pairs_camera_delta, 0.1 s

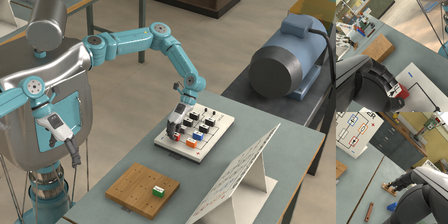R -315 124 1464, -5 80 60, 75 42 -50, 96, tips 15 -12 123, 21 106 124, 4 106 125. L 27 86 1946, -5 80 60, 54 -49 69, 21, tips 15 -29 124, 21 -66 125, 4 -66 126. Base. Camera 1297, 5 -80 -60

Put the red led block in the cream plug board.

R: position x=+0 y=+0 z=+0 | L: position x=+5 y=-25 z=-12 rotation rx=+0.1 ry=-2.0 rz=-1.5 grip=+10 thumb thumb_x=+0 thumb_y=+4 thumb_z=+0 index index_x=+0 index_y=-5 index_z=+0 middle middle_x=+0 middle_y=-3 middle_z=+0 | base forward=+0 left=+0 turn_left=+0.0
